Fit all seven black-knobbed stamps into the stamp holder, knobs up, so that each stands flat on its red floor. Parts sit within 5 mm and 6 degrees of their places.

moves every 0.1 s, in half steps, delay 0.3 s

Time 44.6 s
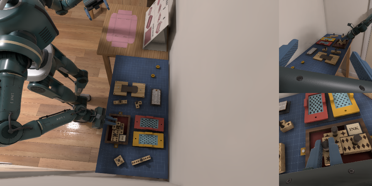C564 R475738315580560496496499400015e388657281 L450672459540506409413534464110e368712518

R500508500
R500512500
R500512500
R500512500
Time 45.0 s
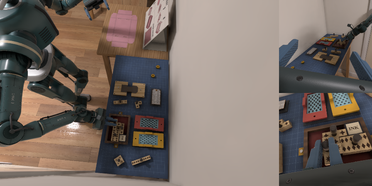C564 R476740314580560496496499400015e388659281 L450672459540506409413534464110e368712518

R500510500
hold
hold
R500500500500500500515
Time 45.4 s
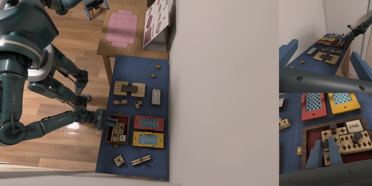C564 R476743314580560496496499400015e388661282 L450672459540506409413534464110e368712518

R500500500500500500506
hold
hold
hold
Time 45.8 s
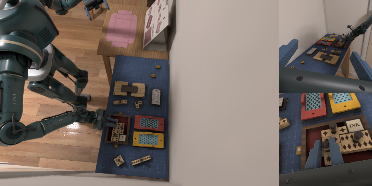C564 R476743314580560496496500400025e388661282 L450672459540506409413534464110e368712518

hold
R498478502
R495454507500498500500
R495440521500490502500
R498440539500482502513
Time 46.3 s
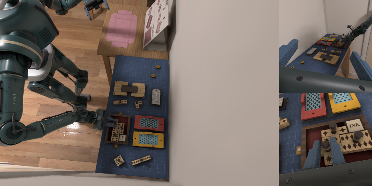C564 R476742314580560496496499400021e388660282 L450672458540506409413534464110e368712518

R500454565500472500500
R499476583500466502523
R502494591500462502500
R506502592500460502500
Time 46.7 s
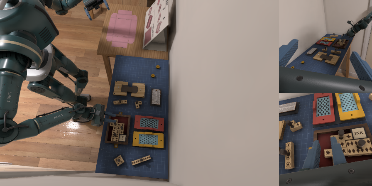C564 R475730322579561506508499400032e387651281 L450672459540506409413535464110e368712518

R507512588500462502500
R511518581500466500500
R511524561500476500500
R514526540500486500500
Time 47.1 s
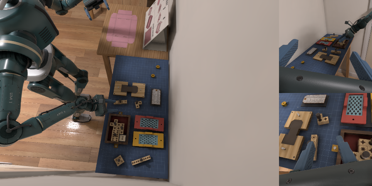C564 R476730341574562528535500406046e389659282 L450672459540506409413534464110e368712518

R511516519
hold
hold
hold
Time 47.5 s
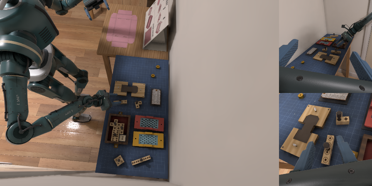C564 R479734350570562536546500411046e393668284 L450672459540506409413534464110e368712518

hold
R505516503
R509530507500500502493
R507538507
R505534505500500500490
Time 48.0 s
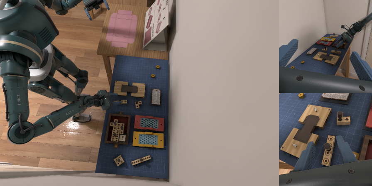C564 R479736350570562536546500411046e393669284 L450672459540506409413535464110e368712518

R503530504
R504524501
R502514502
hold
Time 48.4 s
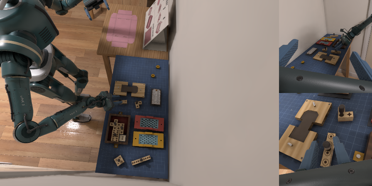C564 R480743352569562536546500411032e394675287 L450672459540506409413534464110e368712518

hold
R500500500500500500479
hold
hold
hold
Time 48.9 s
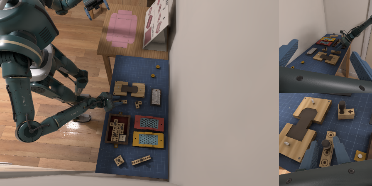C564 R480745352570562536546500411032e395676287 L450672459540506409413535464110e368712518

hold
hold
R500500500500500500495
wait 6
R500476502
R502450502
R501428496500506500500
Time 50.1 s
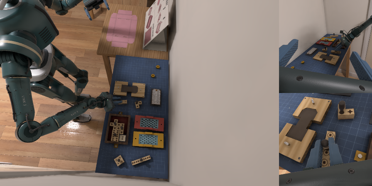C564 R481745352570562536546500411015e395676287 L450672459540506409413534464110e368712518

R496424486500514500500
R494440473500526500500
R494464462500534500500
R494482458500538500500
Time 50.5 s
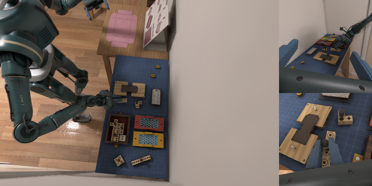C564 R481734351571562534543500410015e394668284 L450672459540506409413534464110e368712518

R494488458500540500500
R494494458500540500500
R494498458500538500500
R491498457500538500500
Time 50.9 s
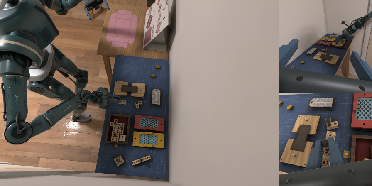C564 R479726344576563516520500402015e392665283 L450672459540506409413534464110e368712518

R489496457500538500500
R489498457500538500500
R489500457498538500500
R489500457498540500500
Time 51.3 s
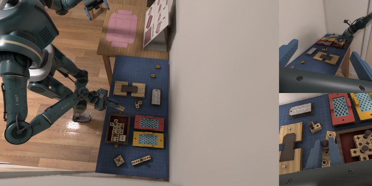C564 R477725336578562494492500400015e392667284 L450672458540506409413534464110e368712518

R489500457500540500500
R488500459500538500500
R488502461500538498500
R490502461500540498500
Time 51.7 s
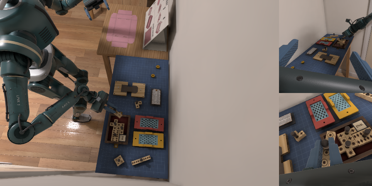C564 R475725327573562472464500407015e393671285 L450672459540506409413534464110e368712518

R490502461500540500500
R490502459500538500500
R490504459500538500500
R490504459500538500500
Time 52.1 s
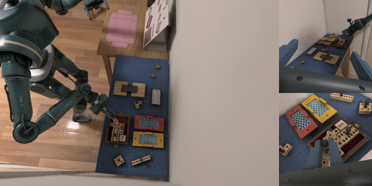C564 R473726319563562453439501421015e395676287 L450672459540506409413534464110e368712518

R488504459500538500500
R488508459500538500500
R488514461500538498500
R489530465500536498500
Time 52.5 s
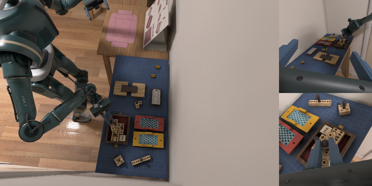C564 R471726310547562437420501441015e397680289 L450672459540506409413534464110e368712518

R489544469500532500500
R493546483500518500500
R497540494
R500522502
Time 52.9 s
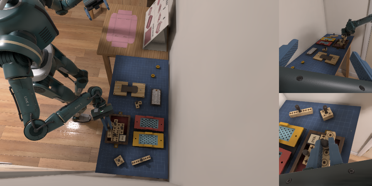C564 R469731303529562427407502464015e399685293 L450672459540506409413534464110e368712518

R500508502500500500500
hold
R500500500
hold
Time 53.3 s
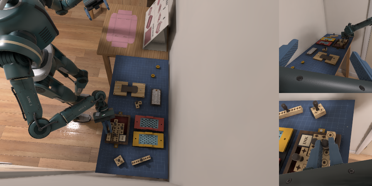C564 R469738301525562426405502469015e399688294 L450672459540506409413534464110e368712518

R498502498
R497504496500502500500
R498504498
R500506500
R505508503
R507510505
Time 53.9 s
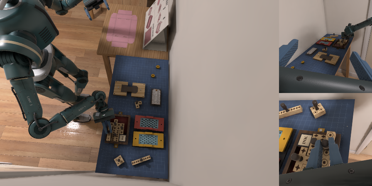C564 R468738301524562425405502470015e399688294 L450672459540506409413534464110e368712518

R505510505
R502510502
R500510498
R497510496
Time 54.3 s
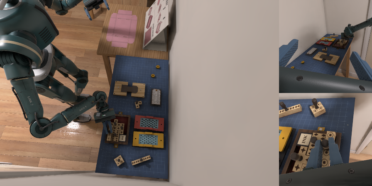C564 R469740302524562425404502471015e399690295 L450672459540506409413534464110e368712518

R497512496
R500514498
hold
hold
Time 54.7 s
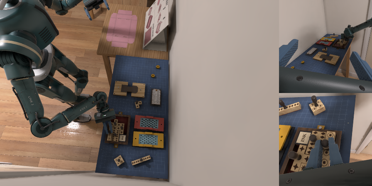C564 R469742302525562425405502470015e399690296 L450672459540506409413534464110e368712518

hold
R499504496500500500514
R499504496500500500506
hold
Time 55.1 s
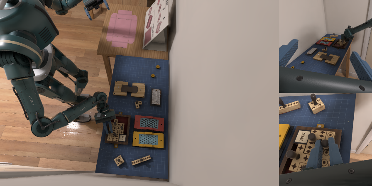C564 R469743302524562425405502470015e399691296 L450672459540506409413535464110e368712518

hold
hold
hold
R500478502
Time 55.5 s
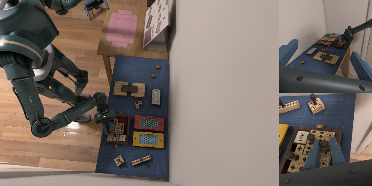C564 R469744301524562425405502470021e399691296 L450672458540506409413534464110e368712518

R500454502
R506440489500494500500
R511440468500488502513
R525456437498480502500
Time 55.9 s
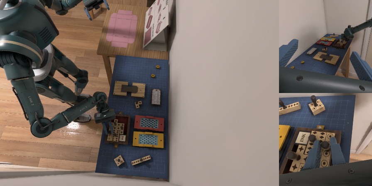C564 R469739302525562425405502470021e399689295 L450672459540506409413534464110e368712518

R533476414496474501522
R535490401496470501500
R535496401498468500500
R536508407498470498500
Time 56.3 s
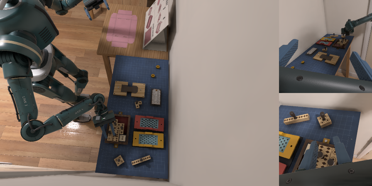C564 R473730290534561428409500458042e395677288 L450672459540506409413535464110e368712518

R536518418498476498500
R527528439498484498500
R518528461500492500500
R508520485500496500500
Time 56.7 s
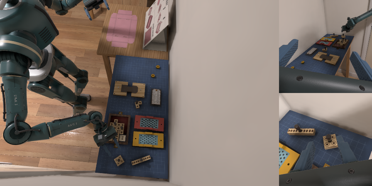C564 R481731270548559435420500440046e391666283 L450672459540506409413535464110e368712518

R503508495
hold
hold
R504520497500500500493
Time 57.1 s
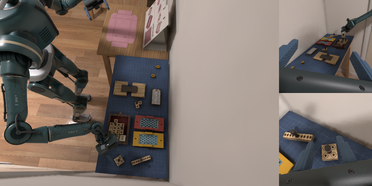C564 R483735265551559437422500437046e391668284 L450672459540506409413534464110e368712518

R507540495500502500486
R505548495
R501538496500500500500
R500522498
